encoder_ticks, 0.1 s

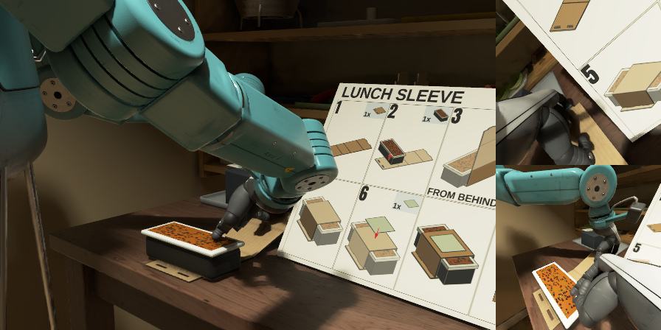R joints 43 -3 -64 41 96 -54 -37, 361 118 59, -57 30 -76, 46 89 1, 0, tips 21 44 80, 17 49 125, 6 44 74. L joints 20 13 -23 79 -1 -76 56, 475 236 30, -18 -13 -97, -80 -55 22, 27, tips 16 -19 107, 16 -78 109, 6 -44 75. Torso joints 404. Base. Camera 236 -647 310, 21 96 -19, 98 -22 -1
2538,2010,1315,2516,3142,1439,1626,0,21,44,80,17,49,125,6,44,74,2280,2199,1788,2952,2033,1178,2688,27,16,-19,107,16,-78,109,6,-44,75,404,0,0,2048

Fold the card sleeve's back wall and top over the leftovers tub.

2534,2001,1315,2492,3139,1443,1611,0,21,44,80,12,70,129,6,44,75,2284,2201,1799,2983,2065,1119,2669,24,16,-19,106,17,-73,108,6,-43,74,404,0,0,2048
